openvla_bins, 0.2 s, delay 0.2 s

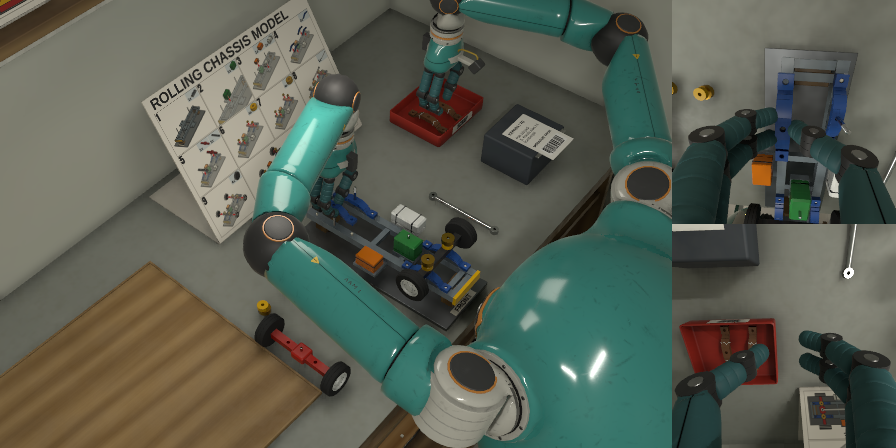R 200 -237 1795, 1 67 74, -62 59 -52, 27, tips 0 -23 145, 12 21 147, -12 22 147. L -3 -37 1652, -2 70 71, 62 -55 56, 8, tips 0 12 145, 12 -13 146, -12 -13 146. Base. Camera 1315, -1 -67 -74

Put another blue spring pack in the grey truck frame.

128 128 128 128 128 128 55 128 128 128 128 128 128 128 128 128 128 129 129 128 128 128 0 128 128 128 128 128 128 128 128 128 128 128 128
